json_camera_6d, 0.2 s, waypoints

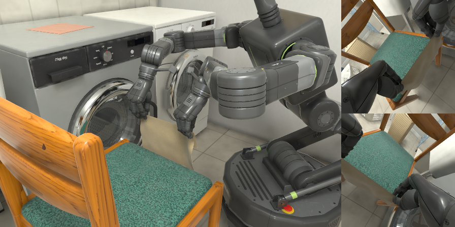R -100 7 1022, 6 84 54, -56 48 -68, 0, tips 15 37 124, 23 49 125, 4 50 126, -12 47 122, -27 48 109. L 54 61 919, 10 86 51, 85 -33 40, 0, tips 15 -34 124, 18 -49 125, 4 -44 124, -12 -47 122, -28 -63 109. Camera 1065, 1 -89 -46
{"right": {"position": [-0.100, 0.007, 1.022], "rotation": [0.827, 0.261, -0.498, -0.559, 0.476, -0.679], "gripper": 0.000, "thumb": [0.015, 0.037, 0.124], "index": [0.023, 0.049, 0.125], "middle": [0.004, 0.050, 0.126], "ring": [-0.012, 0.047, 0.122], "little": [-0.027, 0.048, 0.109]}, "left": {"position": [0.054, 0.061, 0.919], "rotation": [-0.516, -0.392, 0.762, 0.851, -0.334, 0.405], "gripper": 0.000, "thumb": [0.015, -0.034, 0.124], "index": [0.018, -0.049, 0.125], "middle": [0.004, -0.044, 0.124], "ring": [-0.012, -0.047, 0.122], "little": [-0.028, -0.063, 0.109]}}

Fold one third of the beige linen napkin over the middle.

{"right": {"position": [-0.114, 0.033, 1.014], "rotation": [0.827, 0.264, -0.496, -0.558, 0.487, -0.672], "gripper": 0.000, "thumb": [0.017, 0.057, 0.116], "index": [0.020, 0.037, 0.120], "middle": [0.005, 0.044, 0.123], "ring": [-0.012, 0.047, 0.122], "little": [-0.027, 0.048, 0.109]}, "left": {"position": [0.039, 0.087, 0.910], "rotation": [-0.516, -0.392, 0.762, 0.850, -0.342, 0.400], "gripper": 0.000, "thumb": [0.017, -0.053, 0.117], "index": [0.019, -0.037, 0.120], "middle": [0.005, -0.041, 0.123], "ring": [-0.012, -0.047, 0.122], "little": [-0.028, -0.063, 0.109]}}
